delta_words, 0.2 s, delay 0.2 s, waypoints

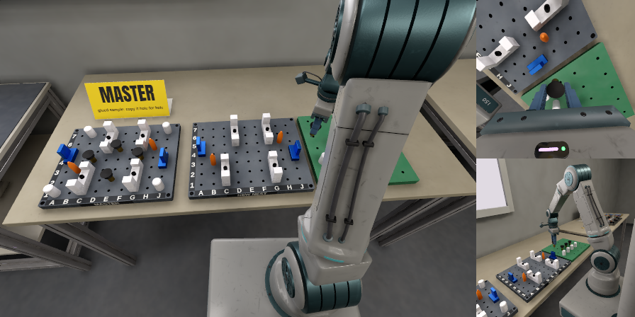R 248 515 495, 0 100 1, 44 0 90, 34. Base. Head -1 54. Camera 646, 0 81 58, 100 0 0

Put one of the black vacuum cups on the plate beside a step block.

R left 116 up 11 away 11 tipaway 0 close 34 B500500500 E499500
